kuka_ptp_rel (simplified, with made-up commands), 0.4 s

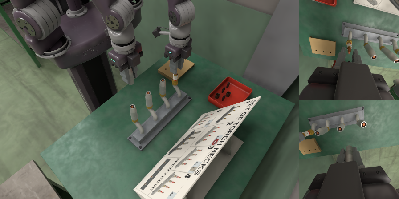R joints -20 1 33 113 0 33 20, 339 -85 1102, 0 0 -100, 0 -100 0, 25. L joints -15 27 16 111 0 26 14, 403 96 1046, -1 0 -100, -1 -100 0, 24. Torso joints 842. Base. Camera 714 -365 1581, -43 42 -80, 74 67 -5

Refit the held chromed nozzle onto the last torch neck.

R: PTP_REL {A1 -7.31, A2 7.00, A3 -2.33, A4 -8.30, A5 0.01, A6 3.66, A7 7.31}
R: GRIP(13.5)
L: PTP_REL {A1 7.29, A2 -4.90, A3 -1.35, A4 2.24, A5 -0.08, A6 4.08, A7 -7.20}
